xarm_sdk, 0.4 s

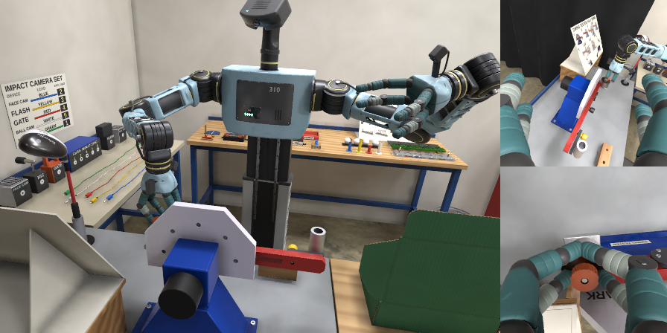R 542 -179 1050, 0 -1 -100, 1 100 -1, 0, tips 19 -6 127, 19 3 125, -19 21 131, -19 -19 131. L 542 304 1379, 39 -87 -30, -87 -45 20, 112, tips 18 66 131, 19 -66 131, -19 -66 131, -19 66 131. Base. Camera 1203 191 1513, -90 -19 -39, -22 97 4
right.set_servo_cartesian([542.3, -179.3, 1050.3, -179.6, 0.1, 179.1])
right.set_gripper_position(0)
right.move_thumb(18.5, -6.3, 126.9)
right.move_index(18.6, 3.2, 125.4)
right.move_middle(-18.6, 20.7, 130.7)
right.move_ring(-18.6, -18.9, 130.9)
left.set_servo_cartesian([541.8, 304.1, 1378.8, 146.9, -69.1, -31.1])
left.set_gripper_position(850)
left.move_thumb(18.5, 65.8, 130.9)
left.move_index(18.6, -66.4, 130.9)
left.move_middle(-18.6, -65.7, 131.0)
left.move_ring(-18.6, 66.1, 130.8)
base.move(0.0, 0.0, 0.0)

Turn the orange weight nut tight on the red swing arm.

right.set_servo_cartesian([542.8, -174.0, 1049.6, -179.7, -0.2, 164.3])
right.set_gripper_position(136)
right.move_thumb(18.5, -24.5, 131.0)
right.move_index(18.6, 23.3, 130.5)
right.move_middle(-18.6, 23.7, 130.7)
right.move_ring(-18.6, -23.1, 131.0)
left.set_servo_cartesian([542.1, 304.4, 1378.6, 146.8, -69.1, -31.0])
left.move_thumb(18.5, 66.0, 130.8)
left.move_index(18.6, -65.9, 130.4)
left.move_middle(-18.6, -66.5, 131.0)
left.move_ring(-18.6, 66.2, 130.8)
base.move(0.0, 0.1, 0.0)
